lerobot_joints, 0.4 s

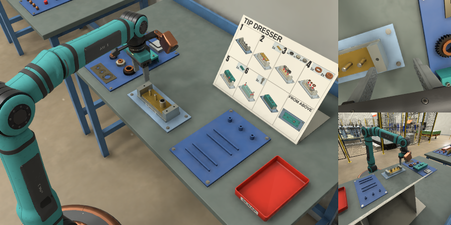R joints 1 2 99 0 79 23, 676 -11 90, -1 0 -100, 41 91 -1, 68. Camera -177 -740 1018, 56 40 -72, 52 -85 -7
{"j1.pos": 0.9, "j2.pos": 2.1, "j3.pos": 99.4, "j4.pos": -0.3, "j5.pos": 78.7, "j6.pos": 23.4, "grip.pos": 61}

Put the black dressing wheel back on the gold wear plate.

{"j1.pos": -5.5, "j2.pos": 5.9, "j3.pos": 95.1, "j4.pos": -0.1, "j5.pos": 78.8, "j6.pos": -30.4, "grip.pos": 61}
